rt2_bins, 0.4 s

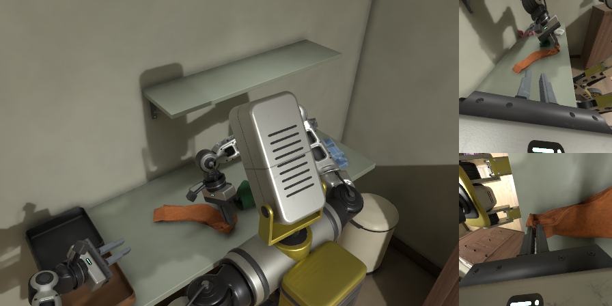R 307 -48 51, -44 -4 -90, 90 8 -44, 5. L 353 275 141, 20 -94 -28, -91 -8 -40, 17. Base. Camera -303 468 917, 61 -52 -60, -65 -76 0

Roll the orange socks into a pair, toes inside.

0 143 131 127 124 171 139 255 128 128 128 128 128 128 214 128 128 128
